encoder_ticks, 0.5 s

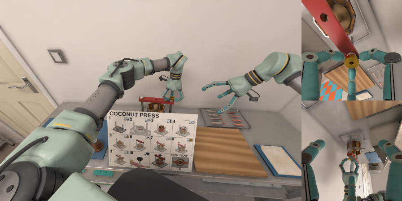R joints 90 23 -74 61 -101 99 38, 629 -64 284, 0 56 -83, -86 42 28, 130, tips 0 -73 147, 63 36 147, -63 36 147. L joints 94 18 -95 57 -120 108 22, 638 151 197, 0 0 -100, 95 31 0, 37, tips 0 27 133, 23 -14 132, -23 -13 132. Torso joints 442. Base. Head 26 40. Camera 105 37 637, 68 33 -65, 44 -90 0
3070,2313,1201,2741,895,3172,2478,130,0,-73,147,63,36,147,-63,36,147,3117,2256,971,2701,686,3275,2302,37,0,27,133,23,-14,132,-23,-13,132,442,0,0,2048,2342,2504

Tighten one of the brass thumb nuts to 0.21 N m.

3070,2313,1201,2741,895,3172,2478,129,0,-73,146,63,36,147,-63,37,147,3085,2253,1049,2699,595,3333,3097,37,0,27,133,23,-14,132,-22,-13,132,442,0,0,2048,2342,2504
